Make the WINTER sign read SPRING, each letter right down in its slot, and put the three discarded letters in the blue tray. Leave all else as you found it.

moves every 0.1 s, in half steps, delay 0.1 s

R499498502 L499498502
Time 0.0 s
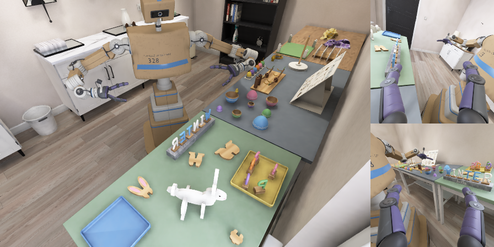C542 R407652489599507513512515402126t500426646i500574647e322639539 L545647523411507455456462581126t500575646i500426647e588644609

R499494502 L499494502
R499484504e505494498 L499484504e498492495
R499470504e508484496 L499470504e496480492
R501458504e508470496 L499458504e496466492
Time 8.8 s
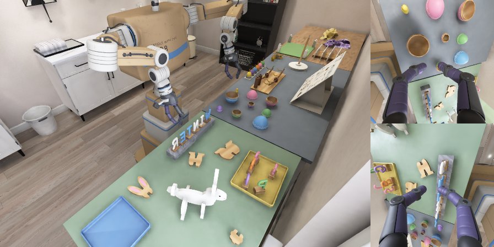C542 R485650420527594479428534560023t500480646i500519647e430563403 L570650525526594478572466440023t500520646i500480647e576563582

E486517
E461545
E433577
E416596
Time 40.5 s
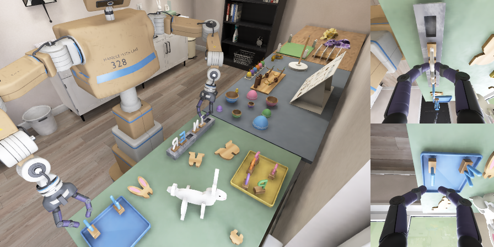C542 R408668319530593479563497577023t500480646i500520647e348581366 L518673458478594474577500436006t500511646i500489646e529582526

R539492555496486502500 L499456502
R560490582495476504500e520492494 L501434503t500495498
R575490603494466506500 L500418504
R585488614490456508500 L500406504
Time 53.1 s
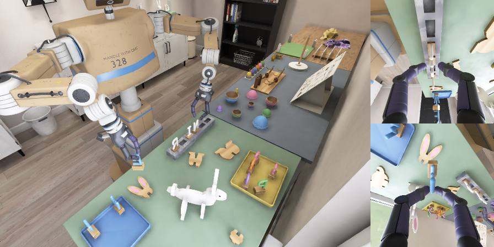C542 R445646362531595496514500599006t500488646i500511646e369572362 L511667449477594473577500436023t500520646i500480647e527578519

R427496398501548503500
R426498400501546503500
R430506405499542502500
R438520414498534503500
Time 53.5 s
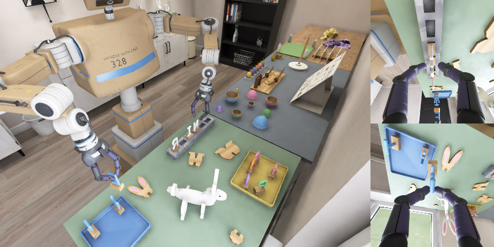C542 R430646340527595487547499589006t500488646i500511646e359573363 L511667449477594473577500436023t500520646i500480647e527578519

R449540431498528503500
R467562458497522501500
R482578479497516501500
R494584494e514530500
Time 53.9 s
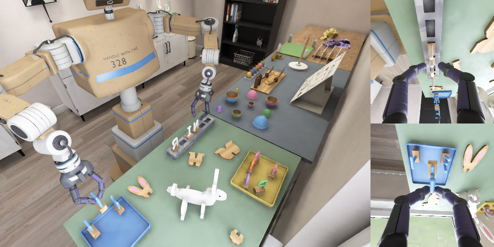C542 R420656327523596482562500578006t500488646i500511646e358578363 L511667449477594473577500436023t500520646i500480647e527578519

R501576503e520526498
R501552506
R501528506
R501510506
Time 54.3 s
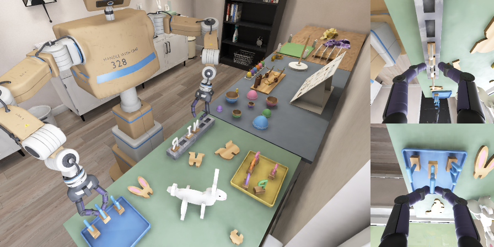C542 R420671326522596481564500577006t500488646i500511646e360582363 L511667449477594473577500436023t500520646i500480647e527578519

hold
hold
hold
hold
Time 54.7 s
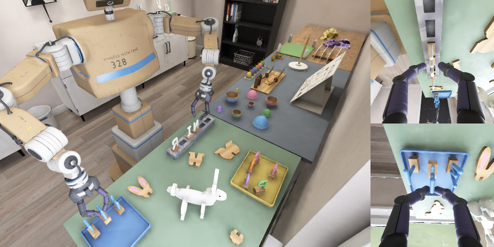C542 R420672326522596481564500577006t500488646i500511646e360583363 L511667449477594473577500436023t500520646i500480647e527578519

hold
hold
R501496506 L501498506
hold
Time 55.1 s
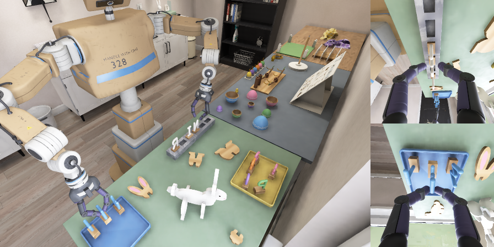C542 R420672326522596481564500577006t500488646i500511646e360583363 L511667449477594473577500436023t500520646i500480647e527578519

hold
hold
R499504502503500499500
R500512500
R500518500502500501500
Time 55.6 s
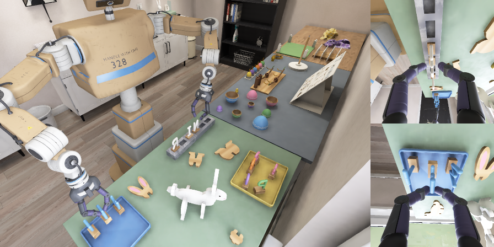C542 R420673326522596482564499577006t500488646i500511646e361583363 L511667450477594473577500436023t500520646i500480647e527578519

R501520503502500501500
R499516502
R501508503
R499502502
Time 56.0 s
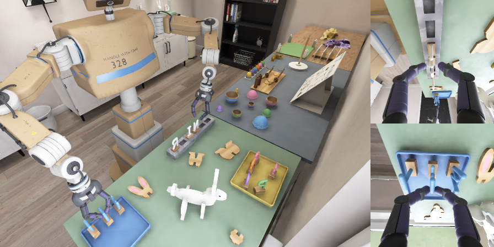C542 R421677326522596483564499577006t500488646i500511646e363585363 L511667450477594473577500436023t500520646i500480647e527578519

hold
hold
hold
Rt500502499i500496499 L498506503
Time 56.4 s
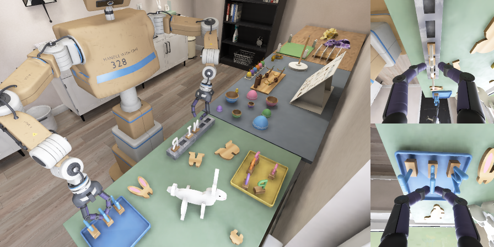C542 R421677326522596483564499577006t500488646i500511646e363585363 L511667450477594473577500436023t500520646i500480647e527578519

Rt500501500i500499500 L496514502
Rt500498500i500502500 L496526502
Rt500496500i500504500 L498532503
Rt500492500i500508500 L500528504
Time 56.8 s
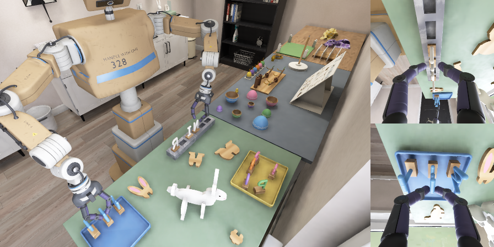C542 R421677326522596483564499577010t500486646i500513646e363585363 L511672450477594473577500436023t500520646i500480647e527582518

L500520504
Rt500496500 L499508502
Ri500502500
hold
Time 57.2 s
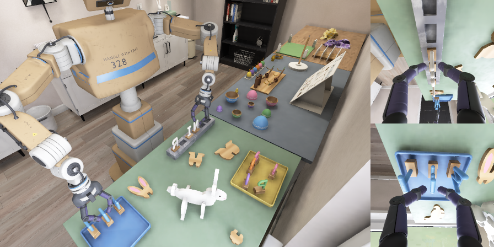C542 R421677326522596483564499577023t500480646i500519647e363585363 L511675450477594473577500436023t500520646i500480647e526584518

hold
L500498504
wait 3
Lt500495500i500506500
hold
Lt500495500i500506500
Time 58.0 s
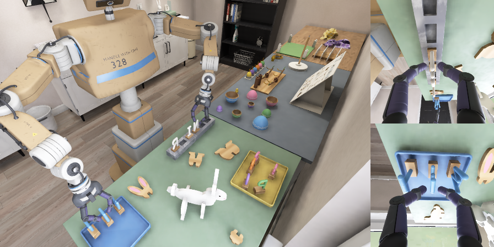C542 R421677326522596483564499577023t500480646i500519647e363585363 L511675450477594473577500436016t500517646i500484647e526584518

Lt500495500i500506500
Lt500495500i500506500
Lt500495500i500506500
Lt500499500i500502499
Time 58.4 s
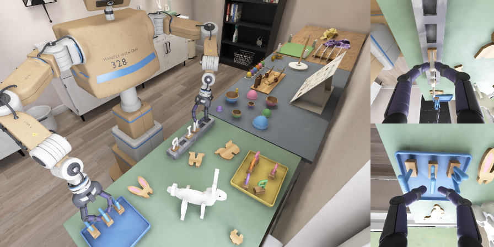C542 R421677326522596483564499577023t500480646i500519647e363585363 L511675450477594473577500436007t500512647i500489648e526584518

Lt500496498i500507497
Lt500495497i500509495
Lt500494497i500509496
R500486504 L499490502t500494498
R500470504 L499476502i500508497
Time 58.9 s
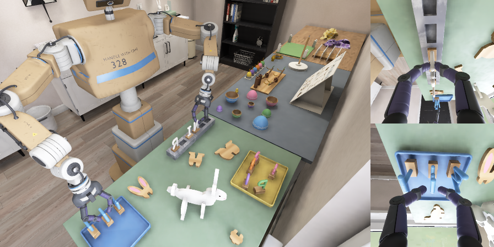C542 R421677326522596483564499577023t500480646i500519647e363585363 L511675450477594473577500436005t500512646i500490647e526583518

R504454517 L500454504
R512444538 L500434504
R521442569498500499500 L500416504
R530446599499500497500 L499406502
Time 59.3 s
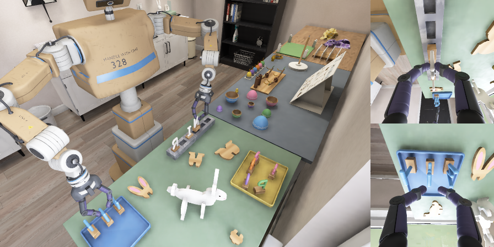C542 R422668331522596483564499577023t500480646i500519647e359581363 L511665450478594473577500436005t500511646i500489647e528576520

R537450619499500497500 L493412493
R539456626499500497500e525482494 L481432481
R539460626498500496500 L463456461503502499500
R540460629500498496500e566470496 L444474435504502498500
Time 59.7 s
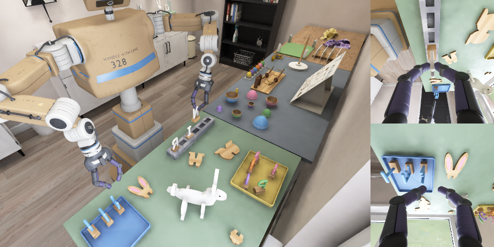C542 R430659354525595481564499577023t500480646i500519647e363578363 L509649447478594473577500436005t500511646i500489647e526568517

R539460623500498496500e587452500 L432488420504500498500
R532464612e596436508 L430504419502500497500
R526472591500500500500e588436514 L445522437502500497500
R520478567e569448517 L463540461
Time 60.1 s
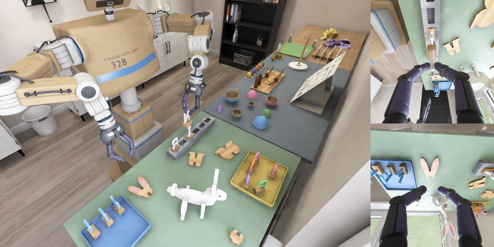C542 R438651378528594480563498577023t500480646i500519647e380567364 L495648431479595476576500435005t500511646i500489647e515569499

R511486540e541466514 L482560484
L493576496
L498576503
L498558503
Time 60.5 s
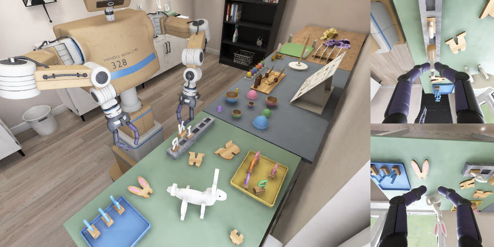C542 R440650384527594480564498577023t500480646i500519647e386562366 L492662427479595477576501436005t500511646i500489647e512578494

L501534503
hold
hold
hold
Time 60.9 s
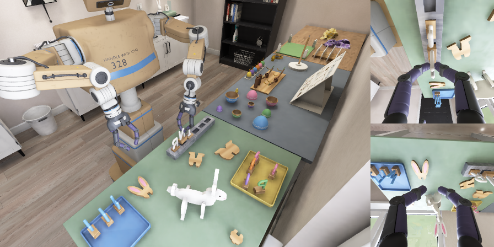C542 R440650384527594480563498577023t500480646i500519647e385562366 L492669427480595476577500436005t500511646i500489647e512581494

hold
hold
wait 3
L498502503502498497500
L496508502503498495500
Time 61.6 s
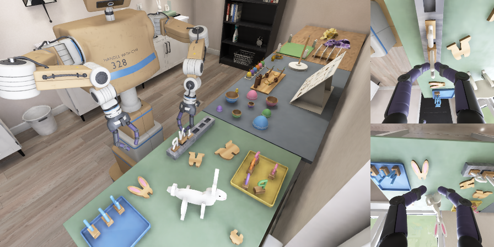C542 R440650384527594480563498577023t500480646i500519647e385562366 L492669427480595476577500436005t500511646i500489647e512581494

L496510502
L498508503501500498500
L497504501
L495500497
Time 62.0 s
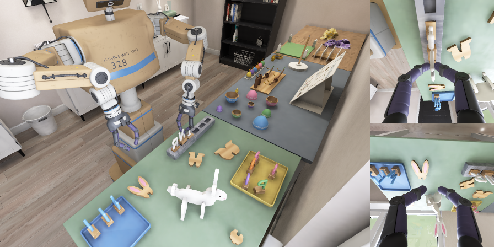C542 R440650384527594480563498577023t500480646i500519647e385562366 L492671427482596478577499436005t500511646i500489647e510582492

L494498499
L496500502
L501504506496500502500
L505504508495500504500
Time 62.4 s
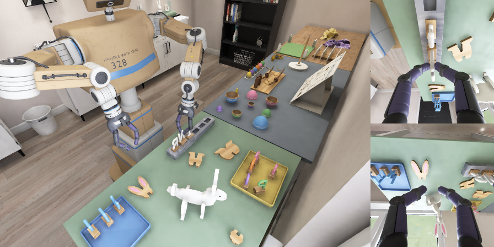C542 R440650384527594480563498577023t500480646i500519647e385562366 L491672426482596478577499436005t500511646i500489647e510583492

L503502507
hold
hold
L500498504
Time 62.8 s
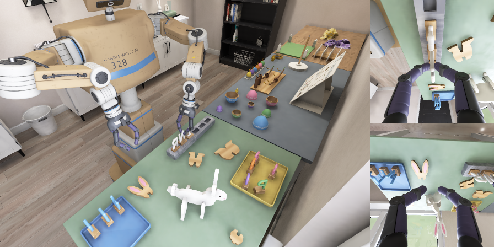C542 R440650384527594480563498577023t500480646i500519647e385562366 L491673426481595476577500436005t500511646i500489647e511584493

hold
hold
L504502509491500506500
L509506515484500514500
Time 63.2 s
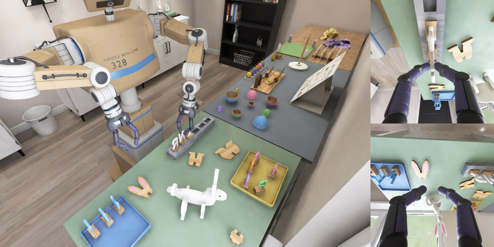C542 R440650384527594480563498577023t500480646i500519647e385562366 L491673426480595475577499436005t500511646i500489647e512584495

L511510516484500514500
L507510511489500510500
L501508506
L498506503
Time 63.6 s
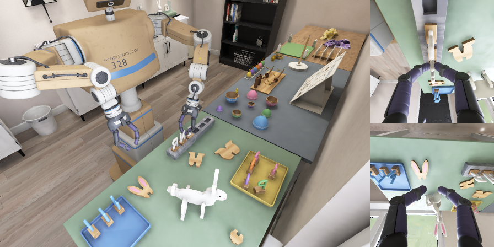C542 R440650384527594480563498577023t500480646i500519647e385562366 L493675428473590467577500437005t500511646i500489647e517588502

hold
hold
hold
L501498503
hold
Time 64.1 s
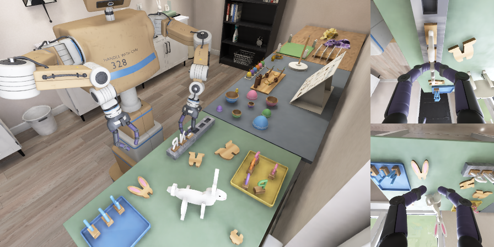C542 R440650384527594480563498577023t500480646i500519647e385562366 L493676428473590467577500436005t500511646i500490647e517589502

hold
L498498503
hold
L501496503
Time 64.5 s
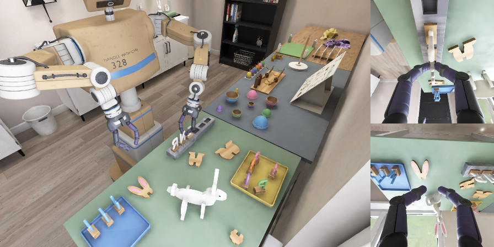C542 R440650384527594480563498577023t500480646i500519647e385562366 L493676428473590467577500436005t500511646i500490647e517588502

hold
hold
hold
R492494486500502500500 Lt500495498i500506498
R487490464500506500500 Lt500498499i500502499
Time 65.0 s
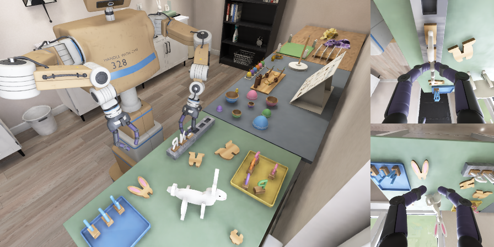C542 R440650384527594480563498577023t500480646i500519647e384562365 L493675428473590467577500436005t500511646i500490647e517588502

R479486428497514501500 Lt500501500i500499500
R471482402496520502500 Lt500503500i500497500
R467480395495522504500 Lt500505500i500496500
R470480404496520502500 Lt500508500i500491500
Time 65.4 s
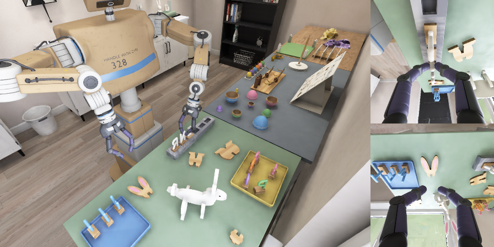C542 R435647367524594477571499570023t500480646i500519647e371563364 L493675428473590467577500436010t500514646i500487647e517588502

R479484428494514501500 Lt500506500i500493500
R487490457497508501500 L500496504i500496500
R493494481497504501500 L498480503
Re502494501 L499462506
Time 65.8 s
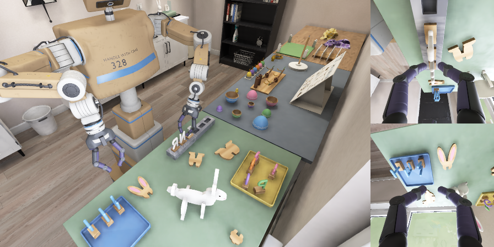C542 R431645353521594473577501564023t500480646i500519647e366564363 L493675428473590467577500436023t500520646i500480647e517588502

R499496502 L504448519500500496500
L516444538502498489500
L533444572504496482500
L547450602507496474500
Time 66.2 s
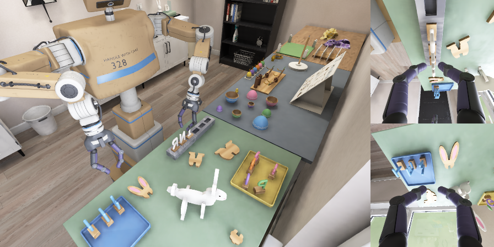C542 R430645353521594472577502563023t500480646i500519647e366563364 L495665433478592467578496437023t500520646i500480647e523580509

L554460621508496468500
L559464629509496463500e526448575
L561466630510496461500e518448570
L560468627509494463500e511456566
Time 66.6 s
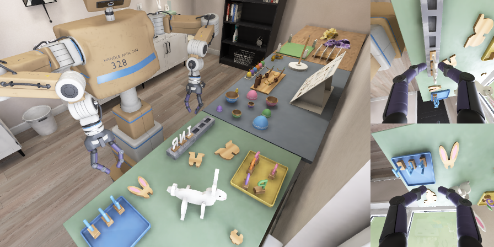C542 R430645353521594472577502563023t500480646i500519647e366563364 L508657457502596470577480439023t500520646i500480647e529569525

L555472619508494468500
L549474606509496475500
L537480580508498484500
L524486553504498490500
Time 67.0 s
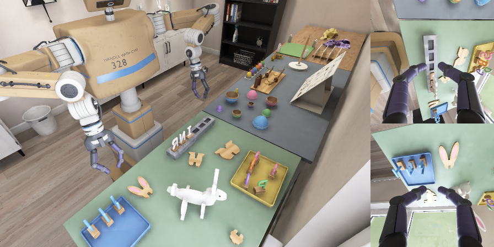C542 R430645353521594472577502563023t500480646i500519647e366563364 L519651480522594475573467441023t500520646i500480647e530564539

L511494528503498495500
hold
hold
L499498502
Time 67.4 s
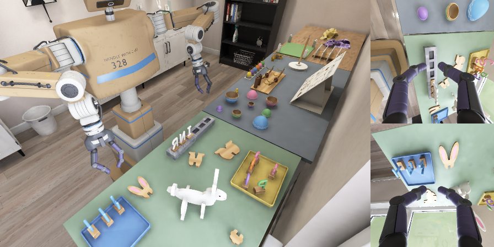C542 R430645353521594472577502563023t500480646i500519647e367563364 L522650485526594476573465441023t500520646i500480647e530564542

hold
B501500505
B502499514
B504497524
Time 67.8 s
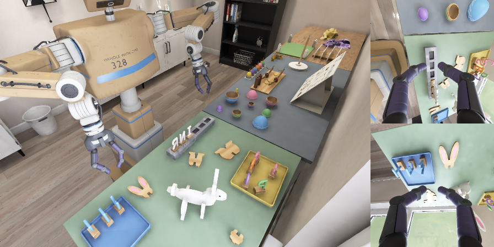C542 R432645353521594472577502564023t500480646i500519647e369563363 L522650486526594477573465442023t500520646i500480647e530564543

B506496533
B508496542
B510496552
B511495560
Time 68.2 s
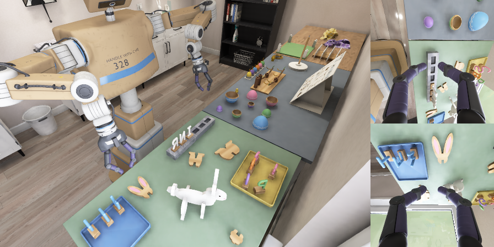C542 R447645353524594475570502572023t500480646i500519647e386563356 L523650495528594480579466449023t500520646i500480647e524564554

B512494567
B513493572
B514493578
B515493581
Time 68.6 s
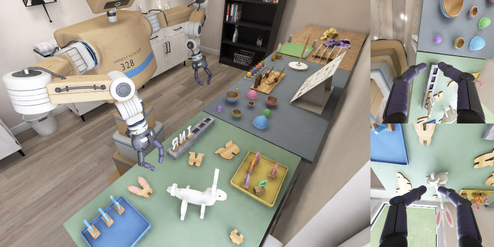C542 R477645358528594480554502584023t500480646i500519647e417563348 L523650512531594486587466466023t500520646i500480647e512564570

B516493585
B515493584
B515493585
B516493585
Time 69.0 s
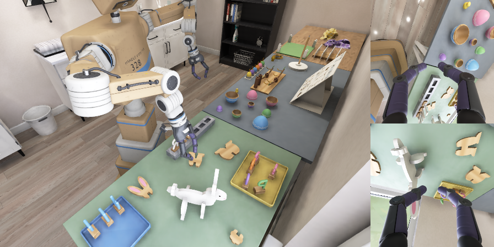C542 R510645372532594487533502595023t500480646i500519647e455563348 L519650532534594494593466488023t500520646i500480647e494564587

B515493581
B514493578
B513494571
B512494566
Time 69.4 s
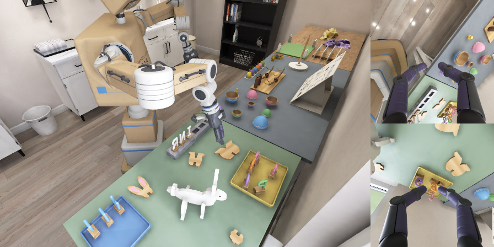C542 R538645393534594495510502599023t500480646i500519647e489563356 L510650550534594501593466509023t500520646i500480647e474564598

B511495558
B509495550
B507496541
B505497532
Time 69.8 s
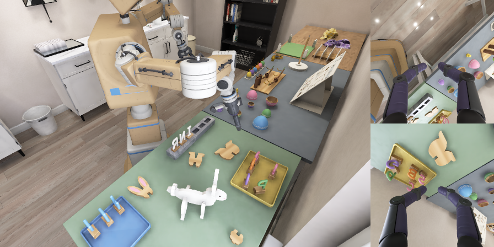C542 R555645410534594500494502600023t500480646i500519647e511563366 L502650562534594507591466524023t500520646i500480647e459564602

B504498522
B502499511
hold
hold
